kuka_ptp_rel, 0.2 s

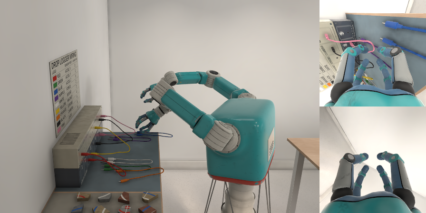R joints 101 59 -75 95 -116 61 -77, 661 -179 160, 76 14 -64, 57 -61 55, 32, tips 0 -22 123, 22 0 123, 0 23 124, -23 0 123. L joints 124 18 -107 84 -104 85 -12, 567 38 58, 65 40 -64, -1 -84 -55, 32, tips 0 23 124, 22 0 123, 0 -22 123, -22 0 124. Torso joints 277. Base. Camera -232 1346 650, 44 -85 -29, -89 -46 2

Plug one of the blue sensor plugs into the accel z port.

R: GRIP(31.8)
L: PTP_REL {A1 -1.73, A2 -2.41, A3 -0.46, A4 -3.35, A5 -1.87, A6 -2.38, A7 -2.03}
L: GRIP(34.0)
